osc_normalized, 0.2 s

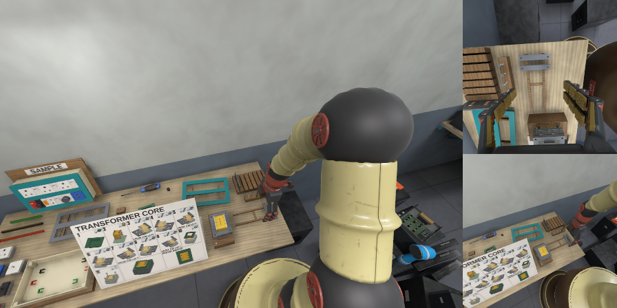R 401 -55 864, -1 9 -100, -100 -2 0, 106. Base. Camera 51 173 1675, 64 -15 -75, -22 -97 0

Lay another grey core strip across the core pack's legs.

[0.022, -0.123, -0.065, -0.015, -0.006, 0.000, -0.60, 0.000, 0.000, 0.000]
